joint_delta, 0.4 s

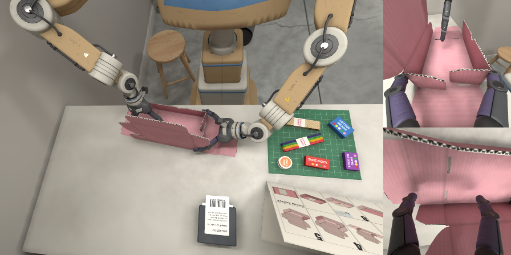R joints 90 44 -124 109 -45 -24 66, 396 -284 841, 28 7 -96, 11 99 11, 124, tips 0 -71 147, 0 69 149. L joints 62 2 -112 41 -8 45 144, 413 -76 845, -13 -88 -45, -99 15 0, 126, tips 0 80 142, 0 -79 141. Torso joints 552. Base. Camera 659 20 1573, -33 -16 -93, -8 99 -15

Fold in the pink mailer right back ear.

R489712521486638645241502t500497499i500505498 L497499500500500497499500t500478507i500539509 T497 B500500500
